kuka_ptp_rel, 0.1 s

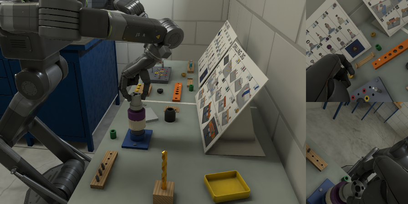R joints 98 35 -109 77 117 -109 -149, 434 -252 971, 0 0 -100, -98 -18 0, 29, tips 15 24 124, 24 67 125, 6 67 125, -10 40 65, -21 39 58. L joints 77 71 -82 126 51 -69 62, 432 273 971, 0 -1 -100, -100 0 0, 33, tips 15 -14 108, 16 -80 109, 6 -44 74, -10 -41 66, -22 -40 60. Torso joints 324. Base. Camera 595 -978 1334, -13 88 -46, 99 14 -1

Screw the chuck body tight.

R: PTP_REL {A1 -0.39, A2 1.88, A3 0.54, A4 -0.25, A5 3.04, A6 2.76, A7 7.25}
R: GRIP(13.6)
R: SET_middle({middle_x 0.2, middle_y -1.5, middle_z 0.0})
R: SET_ring({ring_x 0.0, ring_y 0.1, ring_z -1.1})
R: SET_little({little_x 0.0, little_y 0.5, little_z -1.2})
L: PTP_REL {A1 -0.06, A2 0.02, A3 -0.05, A4 0.04, A5 -0.10, A6 0.05, A7 0.06}
L: GRIP(32.8)
